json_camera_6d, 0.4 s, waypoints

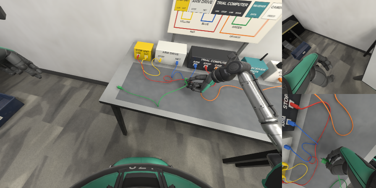R 257 -75 596, -79 -17 59, 37 64 67, 3, tips 18 51 121, 24 72 128, 3 67 126, -10 41 66, -22 39 59. L -400 -78 415, 33 53 78, 69 43 -58, 20, tips 15 -29 124, 24 -64 126, 6 -64 125, -10 -40 66, -21 -39 60. Base. Head 0 49. Camera 527, 1 -59 -80
{"right": {"position": [0.257, -0.075, 0.596], "rotation": [0.494, -0.752, 0.437, 0.372, 0.637, 0.675], "gripper": 0.003, "thumb": [0.018, 0.051, 0.121], "index": [0.024, 0.072, 0.128], "middle": [0.003, 0.067, 0.126], "ring": [-0.010, 0.041, 0.066], "little": [-0.022, 0.039, 0.059]}, "left": {"position": [-0.400, -0.078, 0.415], "rotation": [0.645, -0.729, 0.229, 0.692, 0.429, -0.581], "gripper": 0.020, "thumb": [0.015, -0.029, 0.124], "index": [0.024, -0.064, 0.126], "middle": [0.006, -0.064, 0.125], "ring": [-0.010, -0.040, 0.066], "little": [-0.021, -0.039, 0.060]}, "base": [0.000, 0.000, 0.000], "head": [-0.001, 0.848]}

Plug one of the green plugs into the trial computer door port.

{"right": {"position": [0.262, -0.074, 0.598], "rotation": [0.494, -0.749, 0.441, 0.367, 0.639, 0.676], "gripper": 0.000, "thumb": [0.017, 0.070, 0.110], "index": [0.023, 0.061, 0.126], "middle": [0.004, 0.056, 0.122], "ring": [-0.010, 0.041, 0.066], "little": [-0.021, 0.039, 0.059]}, "left": {"position": [-0.395, -0.080, 0.415], "rotation": [0.646, -0.726, 0.234, 0.693, 0.431, -0.578], "gripper": 0.020, "thumb": [0.015, -0.029, 0.125], "index": [0.024, -0.064, 0.126], "middle": [0.006, -0.064, 0.125], "ring": [-0.010, -0.040, 0.066], "little": [-0.021, -0.039, 0.060]}, "base": [0.023, -0.094, -0.033], "head": [-0.002, 0.847]}
